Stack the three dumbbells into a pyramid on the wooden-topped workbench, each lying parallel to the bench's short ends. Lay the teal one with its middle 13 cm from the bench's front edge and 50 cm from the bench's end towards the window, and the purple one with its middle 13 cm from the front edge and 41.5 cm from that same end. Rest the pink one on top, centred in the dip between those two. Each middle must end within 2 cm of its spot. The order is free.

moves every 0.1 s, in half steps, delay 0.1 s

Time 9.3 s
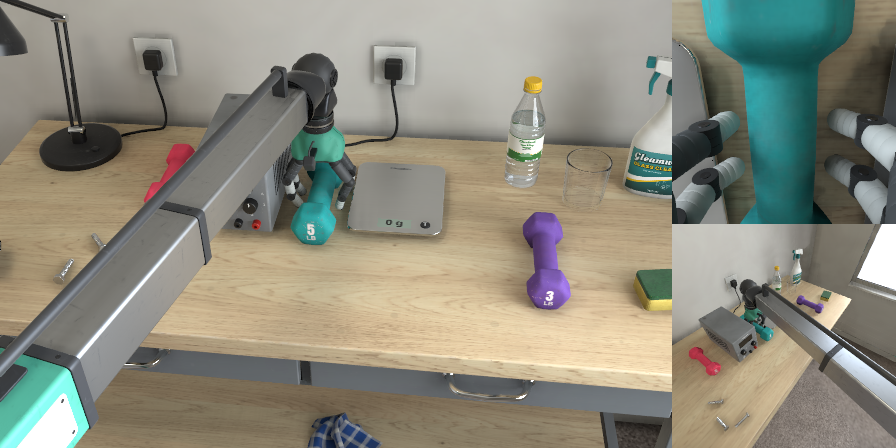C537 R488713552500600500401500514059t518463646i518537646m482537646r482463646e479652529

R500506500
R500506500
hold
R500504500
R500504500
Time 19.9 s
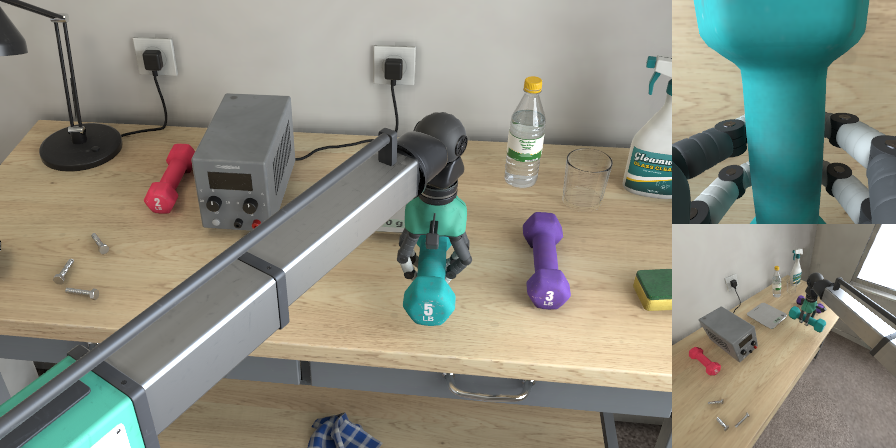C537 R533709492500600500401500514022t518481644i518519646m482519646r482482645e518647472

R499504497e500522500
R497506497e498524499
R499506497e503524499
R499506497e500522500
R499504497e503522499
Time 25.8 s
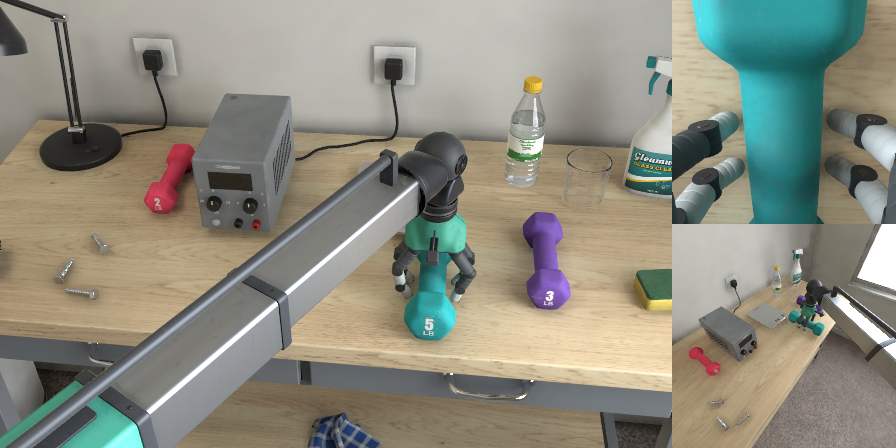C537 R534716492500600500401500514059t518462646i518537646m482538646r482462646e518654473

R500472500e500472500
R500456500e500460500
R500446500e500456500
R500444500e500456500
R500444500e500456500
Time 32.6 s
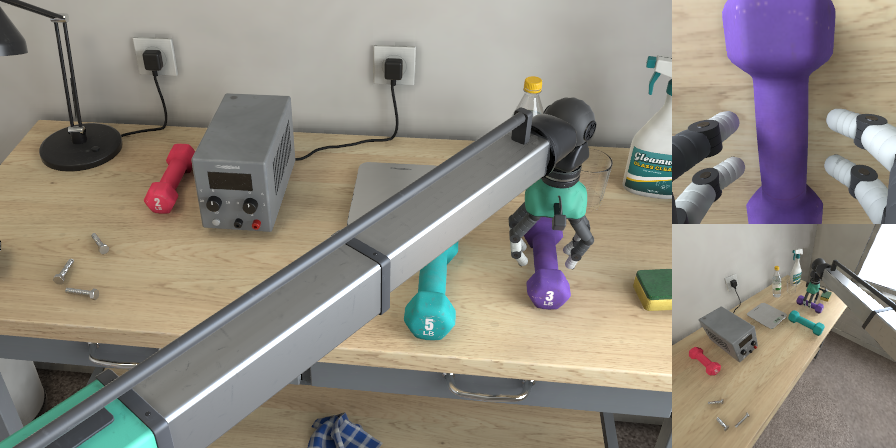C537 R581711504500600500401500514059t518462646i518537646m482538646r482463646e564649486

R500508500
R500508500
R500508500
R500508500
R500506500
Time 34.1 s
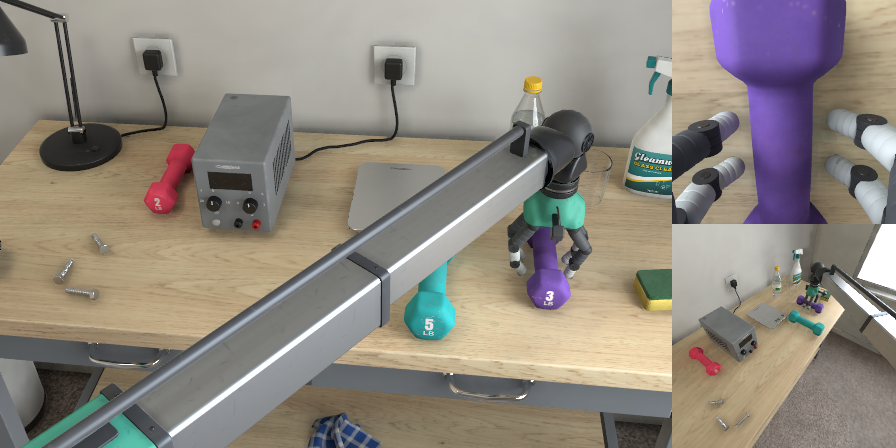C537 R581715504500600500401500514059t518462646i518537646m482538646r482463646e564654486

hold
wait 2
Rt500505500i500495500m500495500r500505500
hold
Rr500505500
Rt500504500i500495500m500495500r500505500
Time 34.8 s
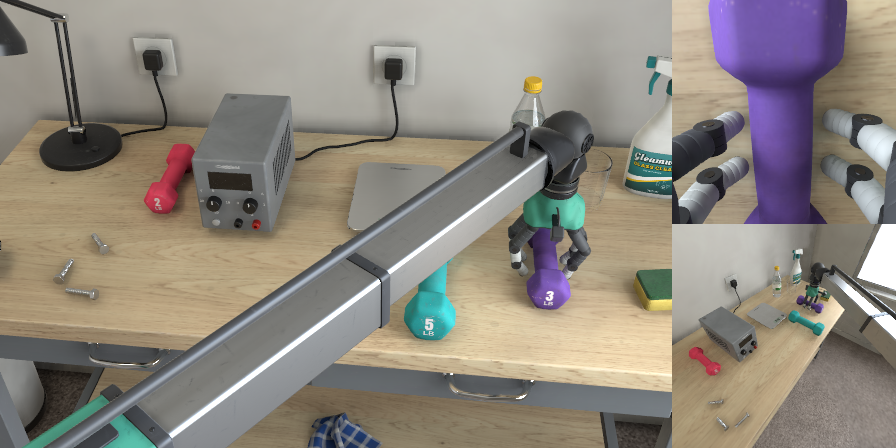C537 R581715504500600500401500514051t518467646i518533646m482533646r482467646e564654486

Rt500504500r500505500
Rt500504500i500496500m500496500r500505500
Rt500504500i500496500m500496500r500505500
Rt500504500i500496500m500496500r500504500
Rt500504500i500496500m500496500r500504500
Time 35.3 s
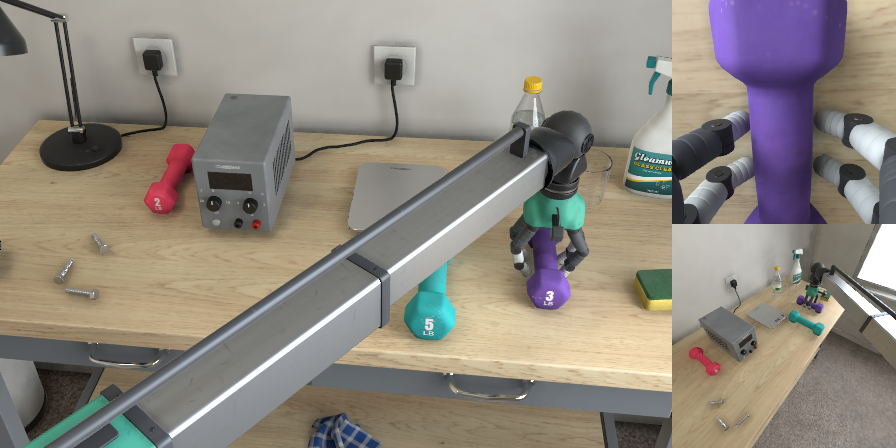C537 R581715504500600500401500514039t518473646i518527646m482528646r482474646e564654486

Rt500504500i500496500m500496500r500504500
Rt500504500i500496500m500496500r500504500
Rt500504500i500496500m500496500r500504500
Rt500504500i500496500m500496500r500504500
Rt500499500i500496500m500496500r500499500
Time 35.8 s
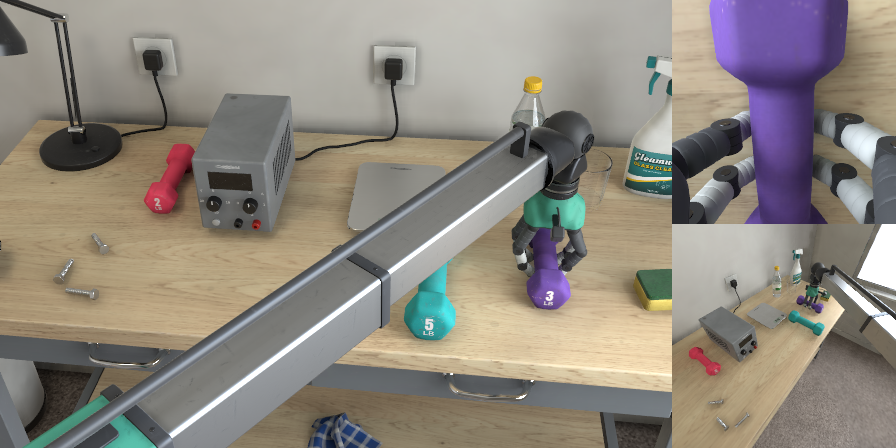C537 R581715504500600500401500514028t518478647i518522646m482522646r482478647e564654486

Ri500501500m500496500
Rt500513496i500483494m500484494r500518494
Rt500527489i500467484m500468484r500537482
Rt500535482i500455472m500456471r500547471
Rr500544472
Rt500530484i500456472m500456472r500542474
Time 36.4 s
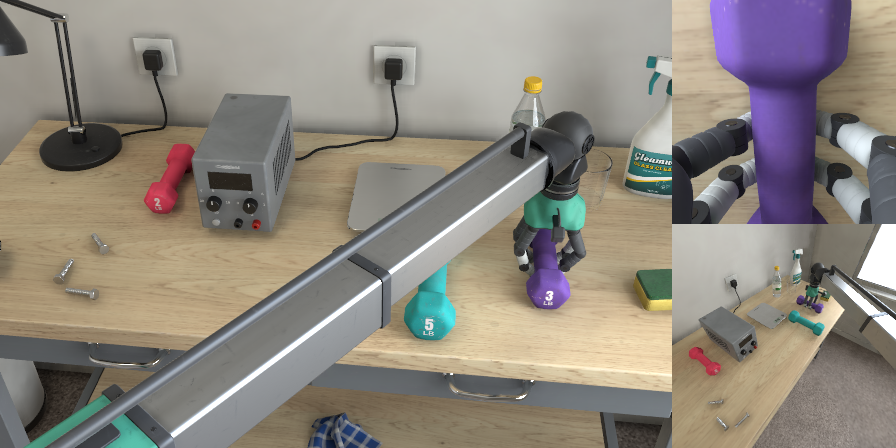C537 R581716504500600500401500514021t518482645i518519646m482519645r482483645e564654486

hold
hold
R498492499
R498480499e500482500
R498466499e500468500
R499460497e501464498
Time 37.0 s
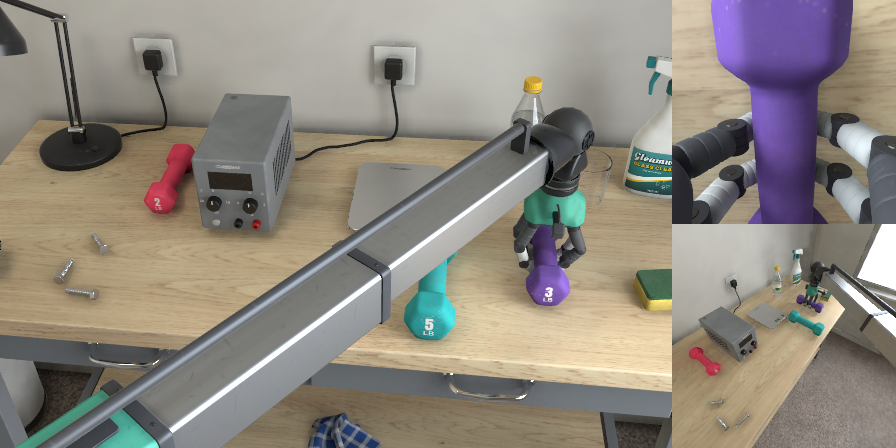C537 R581712504500600500401500514021t518482645i518519646m482519645r482483645e564650486

R499462497e501472498
R501478498e500488500
Re500502500
R498498499
Re498508499
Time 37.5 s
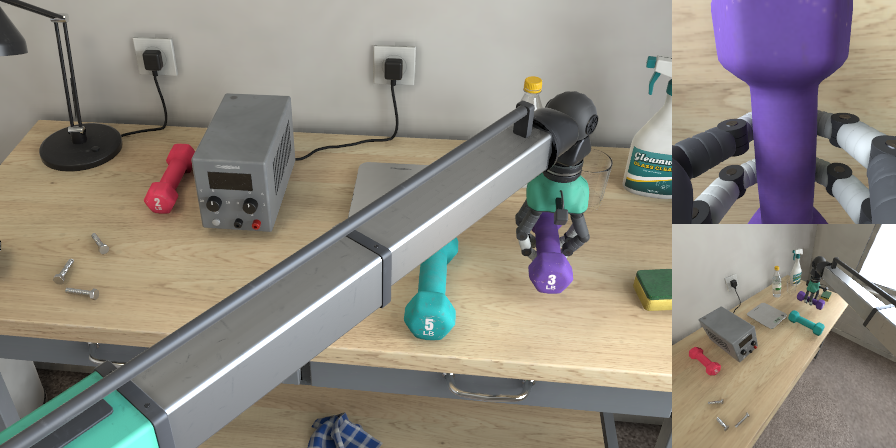C537 R581708504500600500401500514021t518482645i518519646m482519645r482483645e564646486

Re498508499
Re500506500
Re500508500
R497496497e499508497
R490496493e490508493
R478498486e479508487
R461496479e464508478
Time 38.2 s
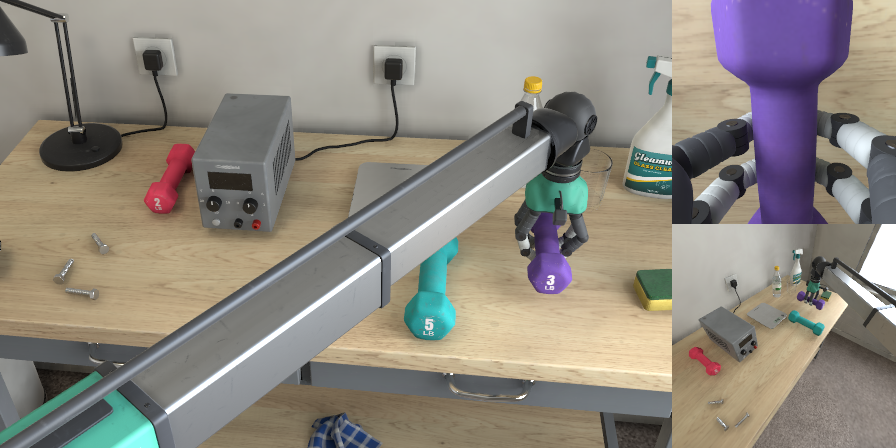C537 R580708503500600500401500514021t518482645i518519646m482519645r482483645e562646485

R451496473e453508471
R447496471e450508470
R448496469e450508470
R450496470e452508471
R448496469e452508471
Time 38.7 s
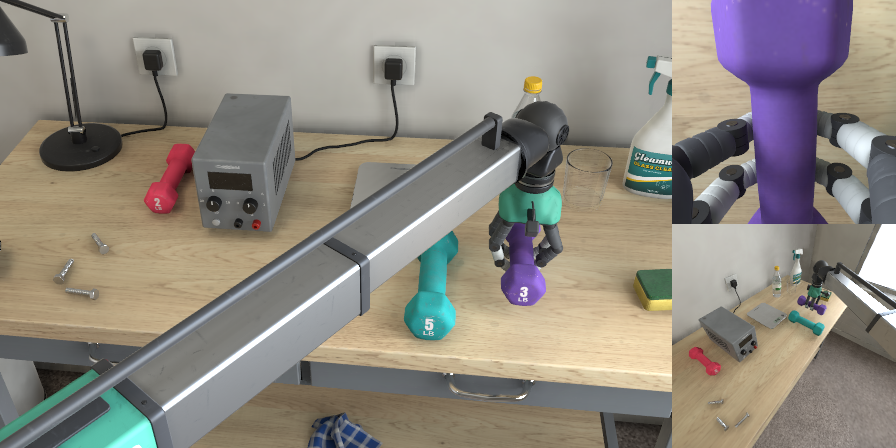C537 R567708496500600500401500514021t519482645i518519646m482519645r482483645e548646477

R447498471e450508470
R451498473e455508474
R463496480e467508481
R477496488e479506489
Ri500456471r500540475e493506497
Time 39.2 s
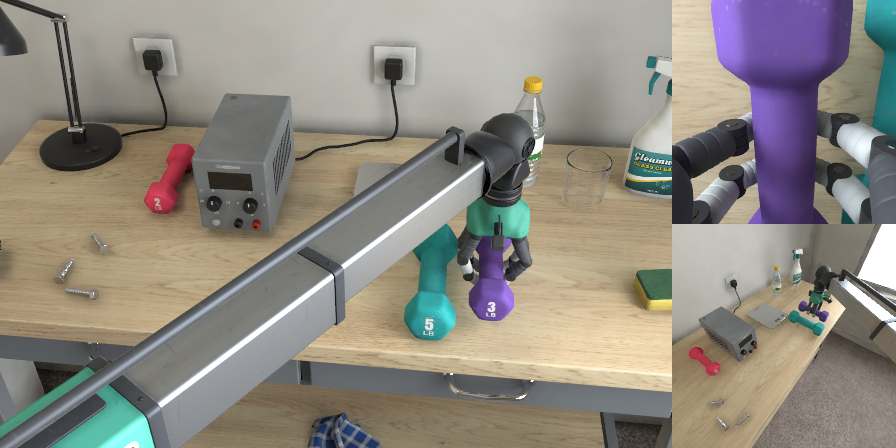C537 R555708489500600500401500514021t519482645i518519646m482519645r482483645e538646471

hold
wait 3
R499498497e501510498
Re498510499
R498500499e501512498
R498502499e500514500
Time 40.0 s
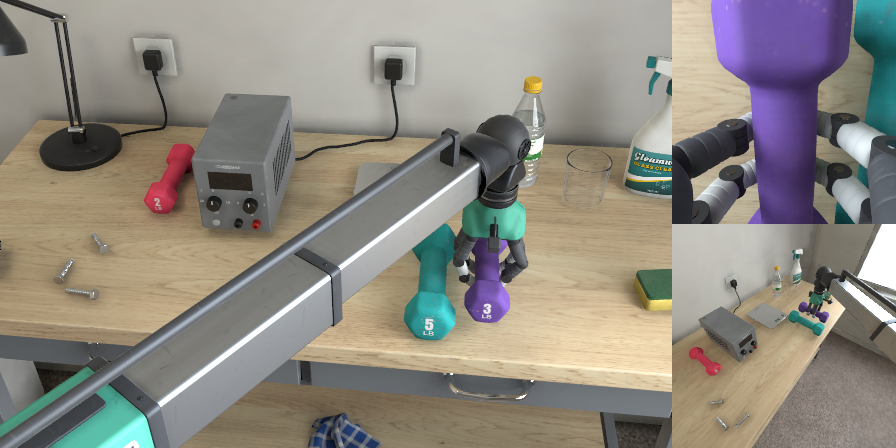C537 R555708489500600500401500514021t519482645i518519645m482519645r482483645e538646471

R498504499e500514500
R498504499e501514498
R498504499e501516498
R499504497e501516498
R499506497e501516498
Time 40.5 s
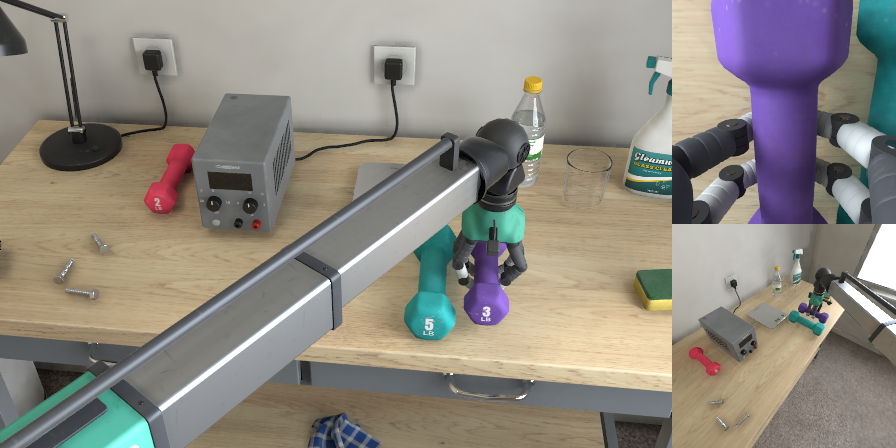C537 R554710489500600500401500514021t519482645i518519645m482519645r482483645e538648471

R499506497e501518498
R498506499e500518500
R498506499e500518500
R498508499e501518498
R500508500e503518499
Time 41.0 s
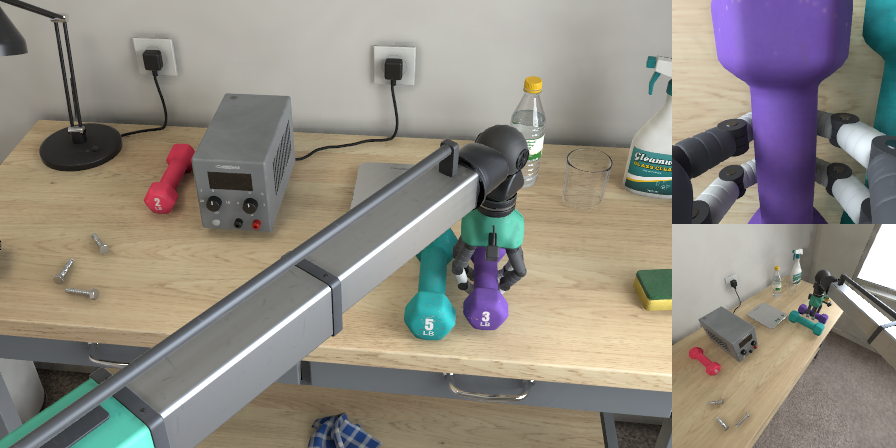C537 R554713489500600500401500514021t519482645i518519645m482519645r482483645e538651471

R500506500e503518499
R499504497e501516498
R499504497e501516498
R499504497e501514498
R498502499e501514498
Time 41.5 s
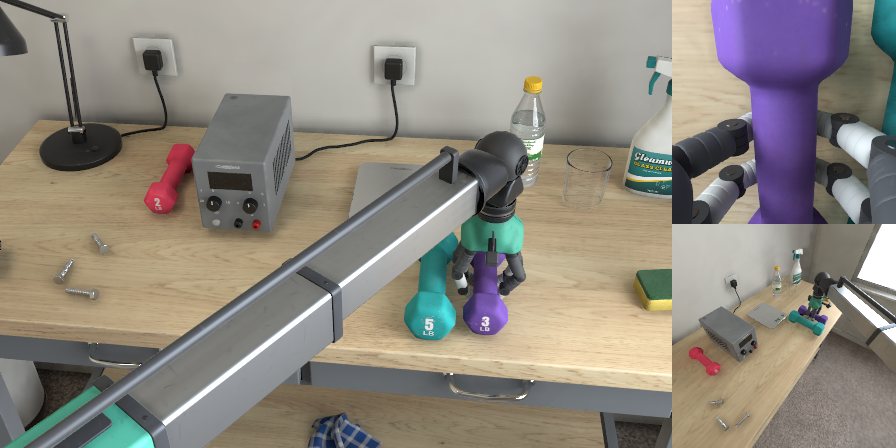C537 R555715489500600500401500514021t519482645i518519645m482519645r482483645e538653471

R498500499e500512500
R498500499e500512500
Re500510500
hold
hold
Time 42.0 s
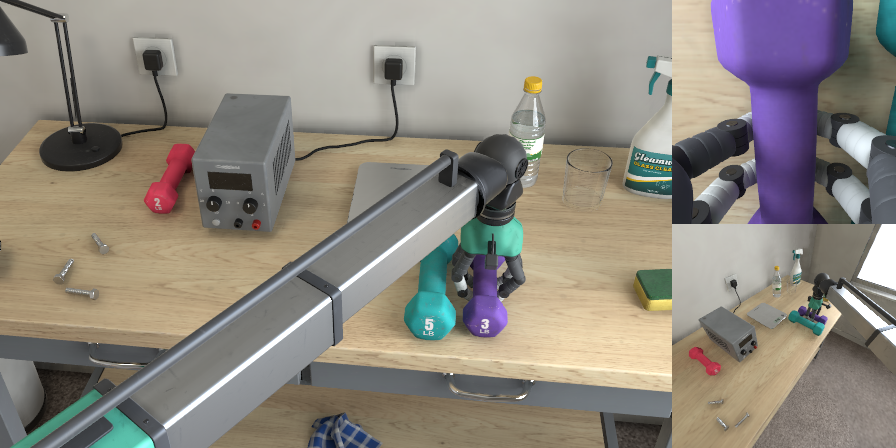C537 R554716489500600500401500514021t519482645i518519645m482519645r482483645e538654471

R499498497e501510498
R499500497e501512498
R498500499e500512500
Re500510500
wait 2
R500490500
Re500498500
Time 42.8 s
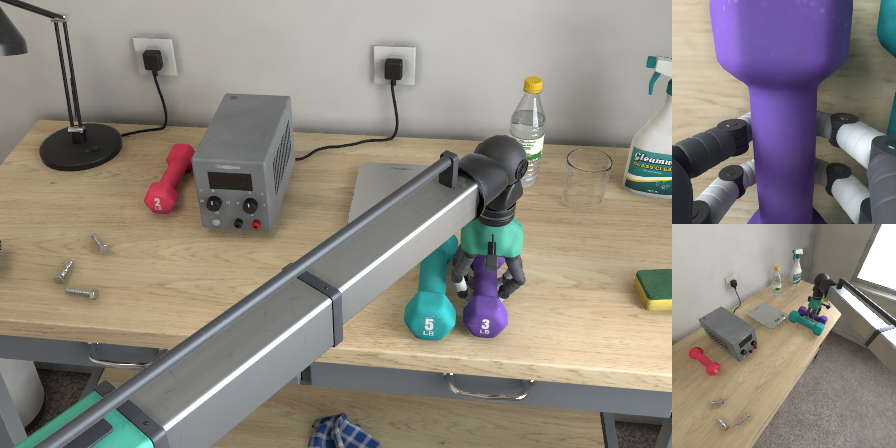C537 R554716489499600500401499514021t519482645i518519645m482518645r482482645e538654471

Re500504500
Re500510500
Re500508500
Re500508500
R499506497t500526487i500459475m500460475r500537479e500508500
Rt500512495i500479492m500480492r500518493
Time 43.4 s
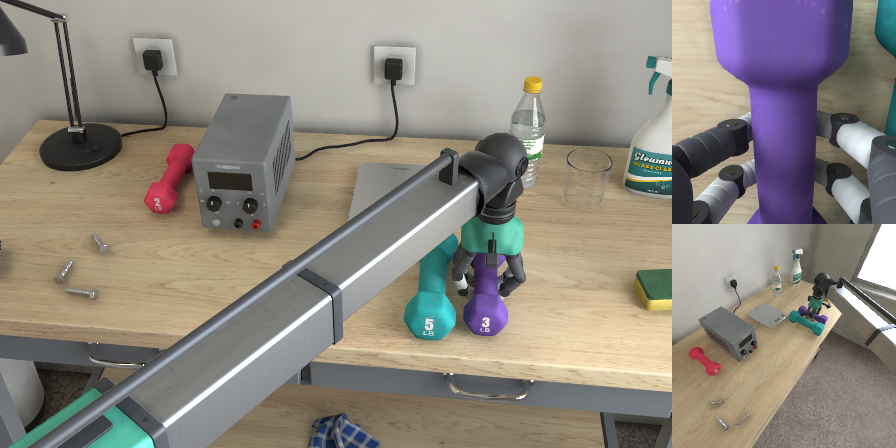C537 R555715489500600500401500514021t519482645i518519645m482518645r482482645e538654471

Rt500499500i500500501m500500501r500500501
R498498499t500499500i500502500m500502500r500499500
Rt500498500i500503500m500503500r500498500
Rt500498499i500503499m500503499r500498499
Rt500490500i500510500m500510500r500490500
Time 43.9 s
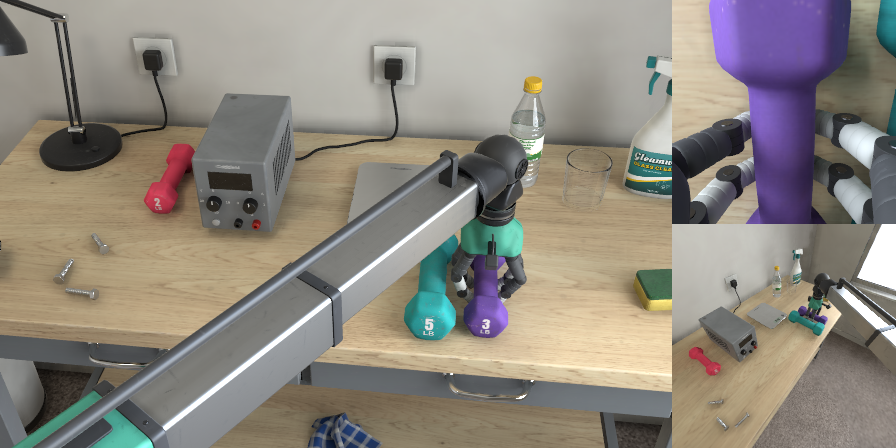C537 R554716489500600500401500514028t519478646i518522646m482521646r482479646e538654471

Rt500487501i500511501m500511501r500487500
Rt500490501
Rt500497501r500495501
hold
hold
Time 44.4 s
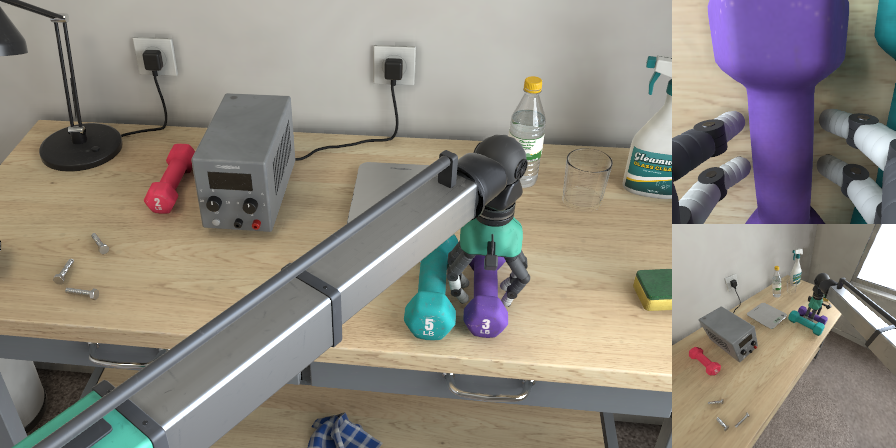C537 R554716489500600500401500514050t519467647i518533647m482532647r482467647e538654471

Rr500501500
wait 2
R500498500
R500490500e502490501
R500474500e502474501
R500458500e502462501
R500446500e502456501
R500442500e502456501
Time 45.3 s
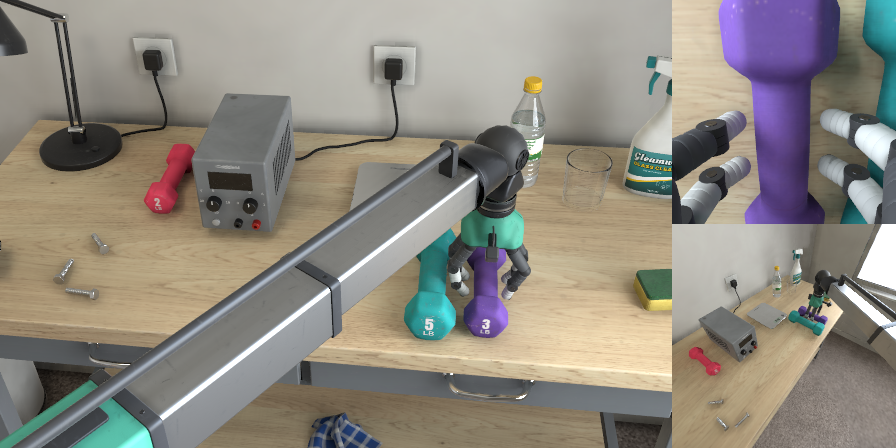C537 R554709489500600500401500514050t519467647i518533647m482532647r482467647e538647471

R500444500e502456501
R500444500e502456501
R500446500e502458501
R500454500e500458500
R500470500e500470500
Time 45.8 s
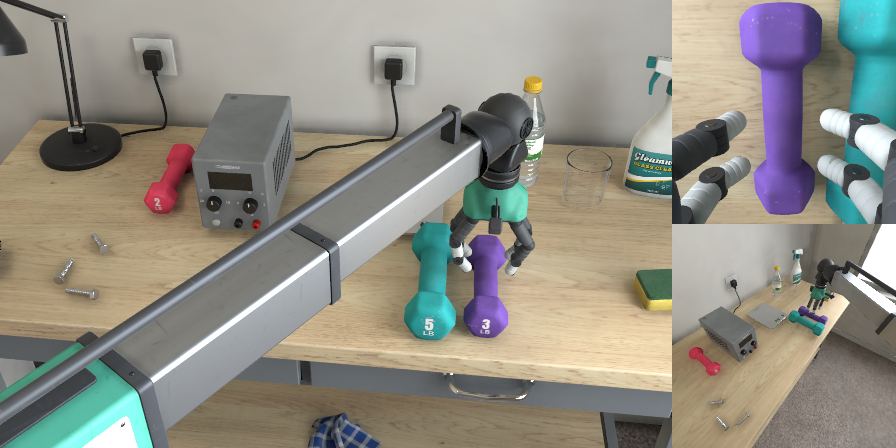C537 R554697489500600500401500514050t519467647i518533647m482532647r482467647e538634471

hold
hold
hold
hold
R496500500
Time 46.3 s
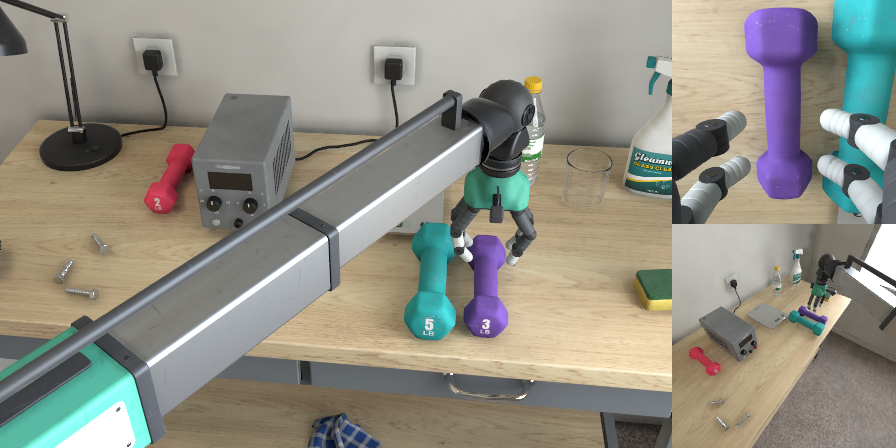C537 R554694489500600500401500514050t519467647i518533647m482532647r482467647e538633471

R490500502
R481500505
R472500505
R461500510
R451500512
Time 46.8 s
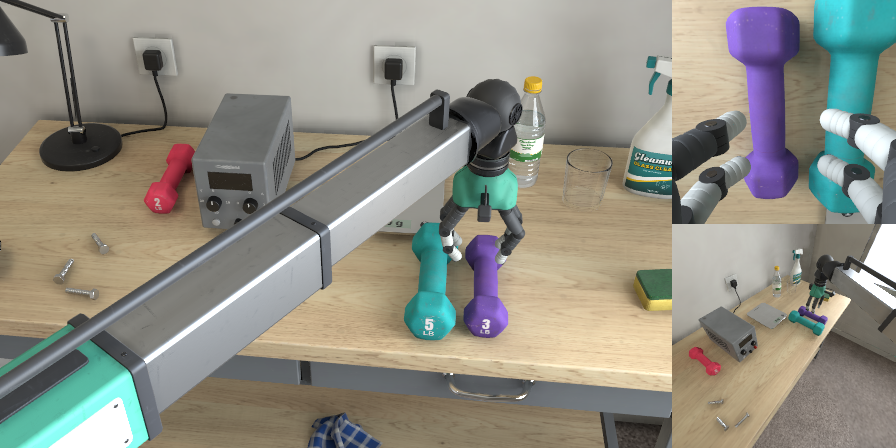C537 R548694490500600500401500514050t519467647i518533647m482532647r482467647e532633472

R440500514
R431500514
R419500516
R411500521
R406500521
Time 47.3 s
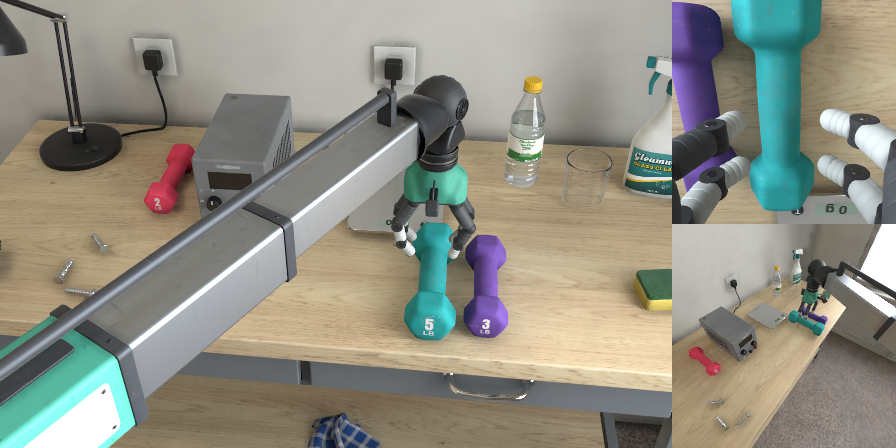C537 R528694495500600500401500514050t519467647i518533647m482532647r482467647e513633475

R404500522
R402500521
R401500523
R401500523
R401500523
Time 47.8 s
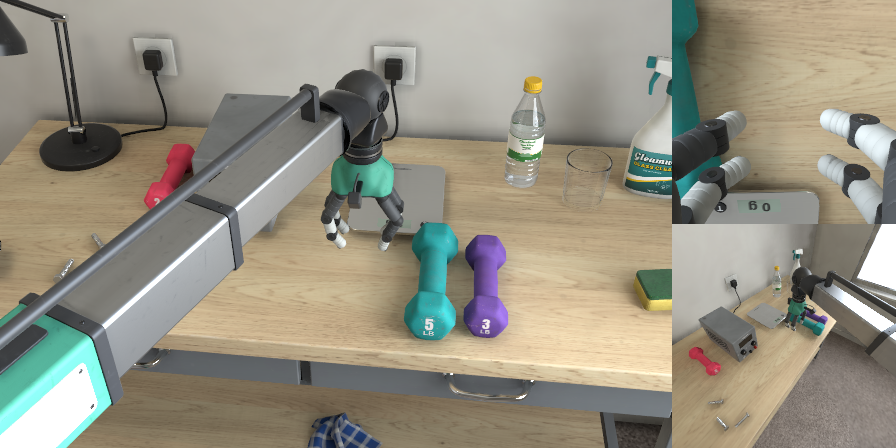C537 R501694501500600500401500514050t519467647i518533647m482532647r482467647e488633479

R402500521
R402500521
R401500523
R401500523
R402500521
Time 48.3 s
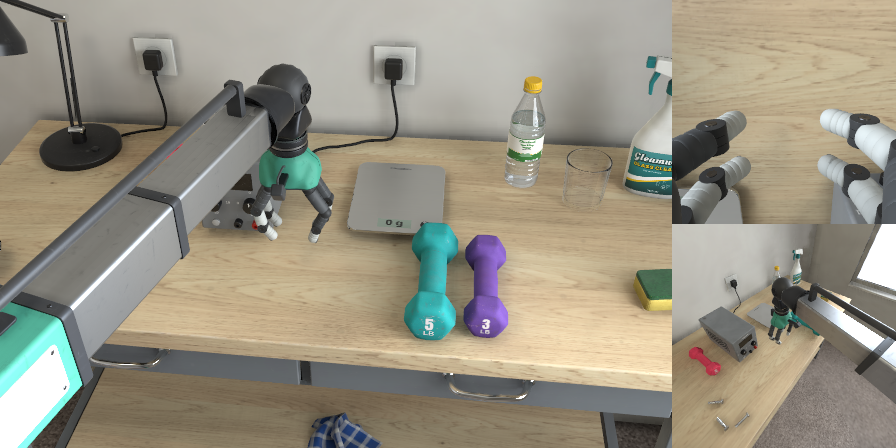C537 R473694507500600500401500514050t519467647i518533647m482532647r482467647e464633484

R403500519
R403500519
R402500521
R424500515
R465500507
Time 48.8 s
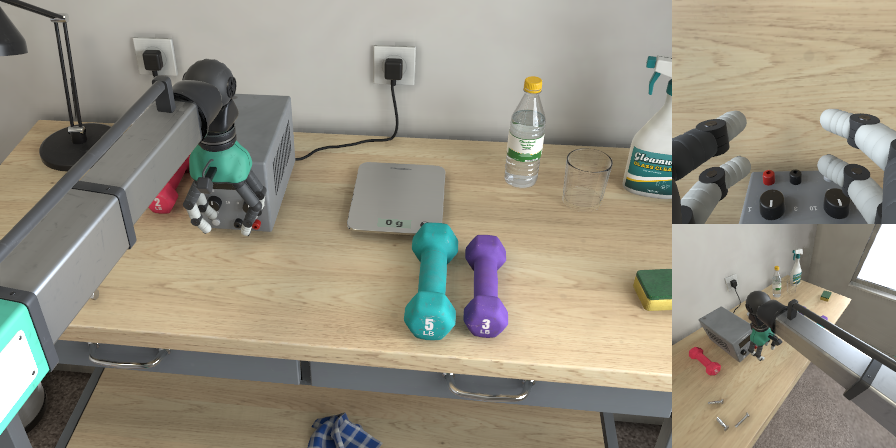C537 R448694512500600500401500514050t519467647i518533647m482533647r482467647e441633488

hold
hold
R492500503
R479500504
R460500507
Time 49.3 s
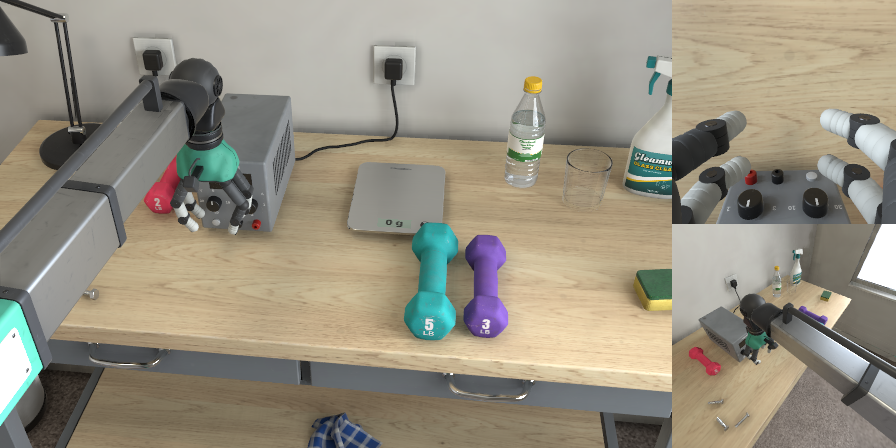C537 R445694513500600500401500514050t519467647i518533647m482533647r482467647e439633488

R444500513
R425500523
R415500531
R412500539
R419500548
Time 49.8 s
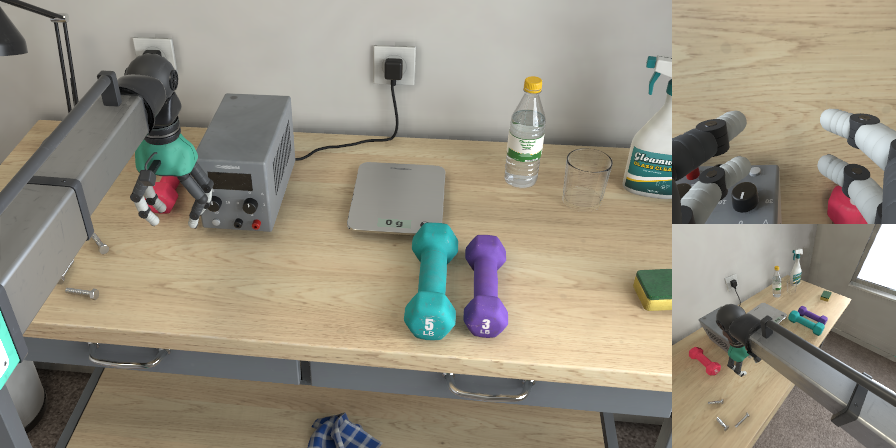C537 R424694519500600500401500514050t519467647i518533647m482533647r482467647e421633495

R434500563
R451500575
R468500586
R483500591
R496500592
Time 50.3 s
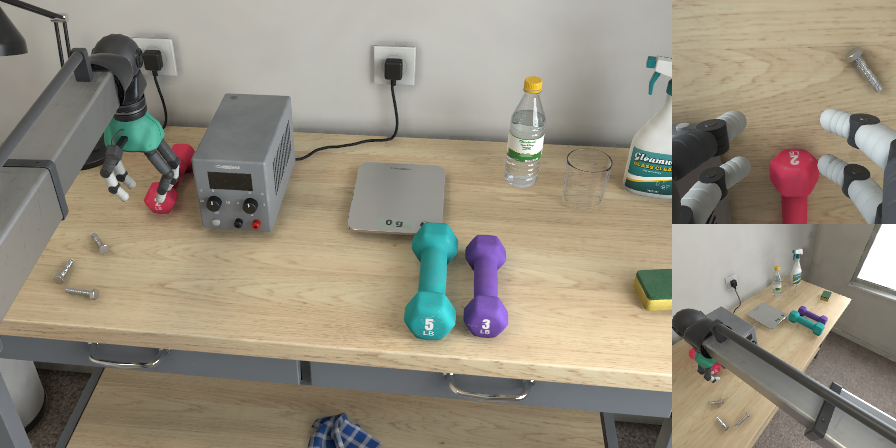C537 R412694540500600500401500514050t519467647i518533647m482533647r482467647e410633516

R504500593
R510500593
R513500592
R513500582
R511500566
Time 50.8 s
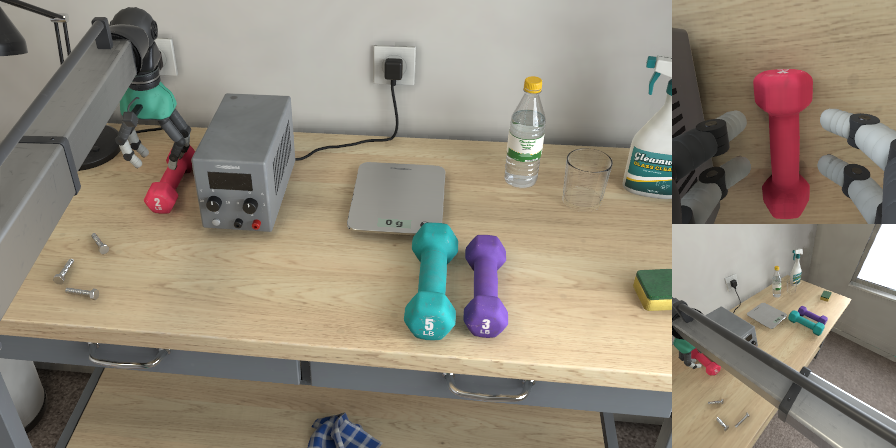C537 R414694565500600500401500514050t519467647i518533647m482533647r482467647e413633541

R506500546
R503500528
R502500512
hold
hold
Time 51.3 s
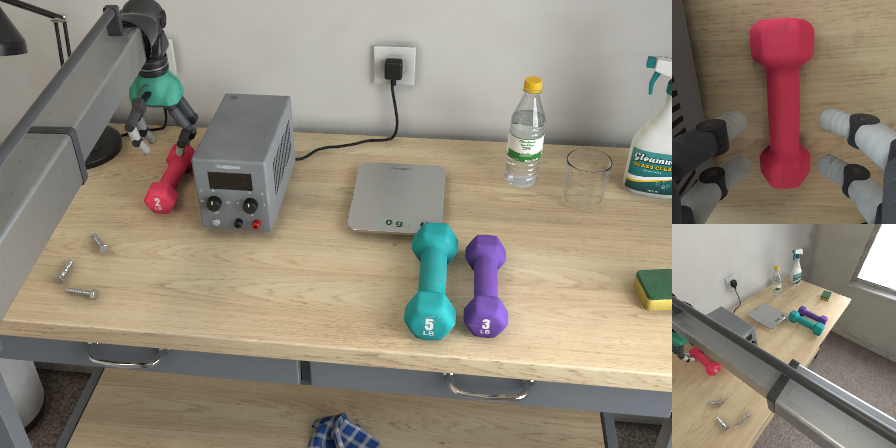C537 R416694572500600500401500514050t519467647i518533647m482533647r482467647e414633547

R500500500
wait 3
R500502500
hold
R500502500
R500504500
hold
R500504500
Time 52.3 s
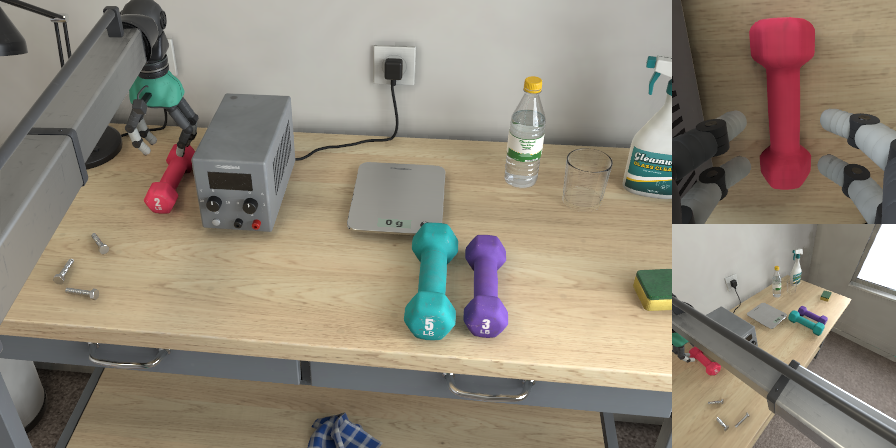C537 R416695572500600500401500514050t519467647i518533647m482533647r482467647e414634547

R500504500
R500506500
R500506500
R500506500
R500506500
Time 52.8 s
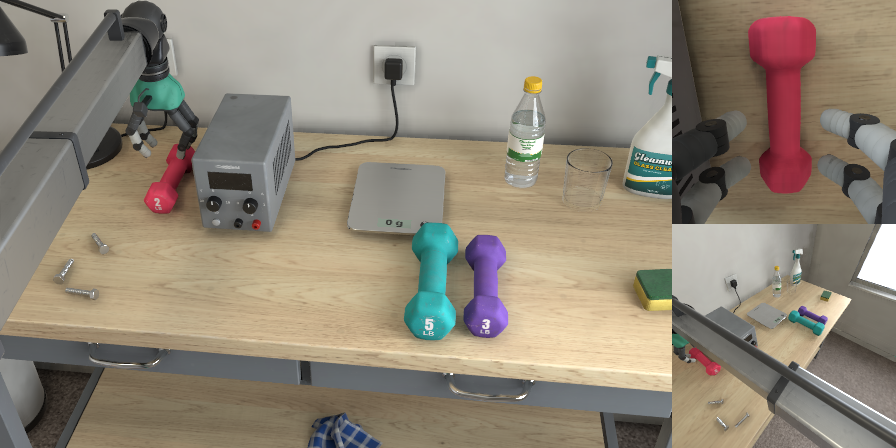C537 R416697572500600500401500514050t519467647i518533647m482533647r482467647e414635547

R500508500
R500508500
R500508500
R500508500
R500508500
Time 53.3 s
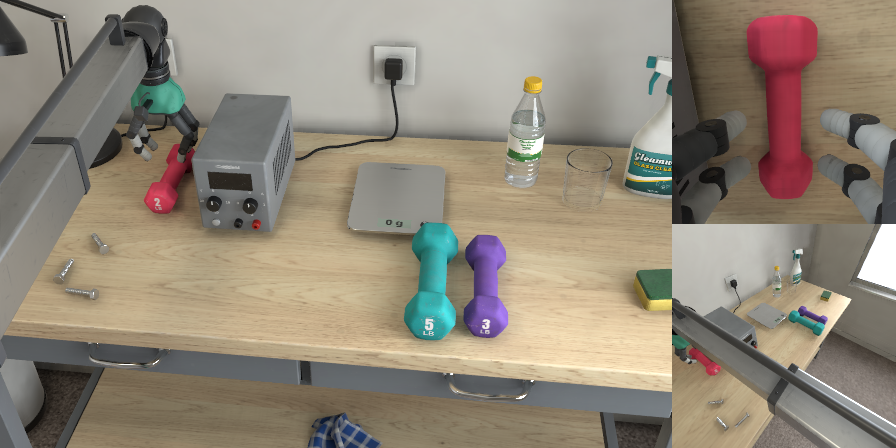C537 R416699572500600500401500514050t519467647i518533647m482533647r482467647e414637547

R500510500
R500510500
R500510500
R500510500
R500510500
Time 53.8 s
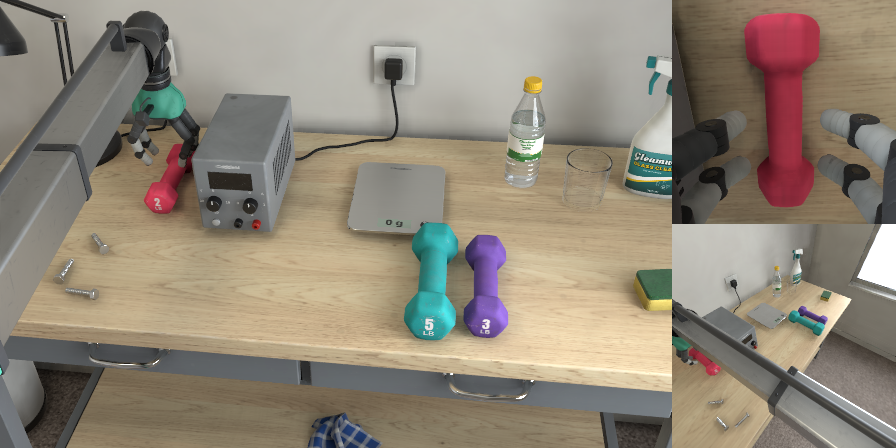C537 R416701572500600500401500514050t519467647i518533647m482533647r482467647e414640547

R500510500
R500510500
R500510500
R500510500
R500510500
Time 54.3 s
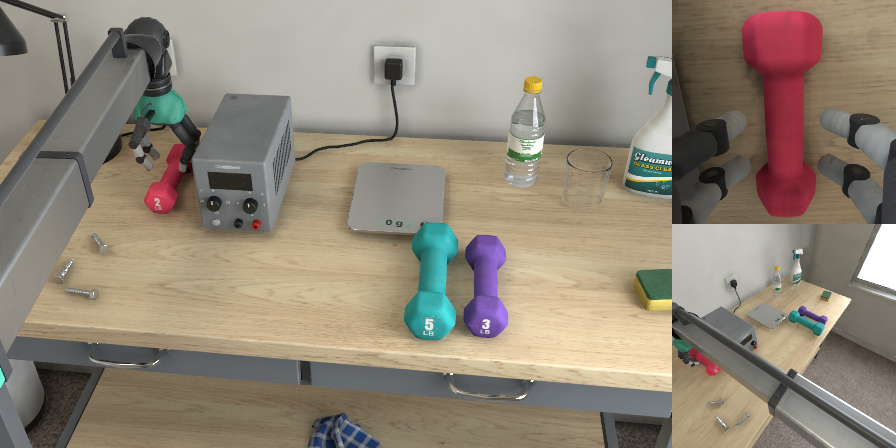C537 R416704572500600500401500514050t519467647i518533647m482533647r482467647e414643547

R500512500
R500512500
R500510500
R500510500
R500510500
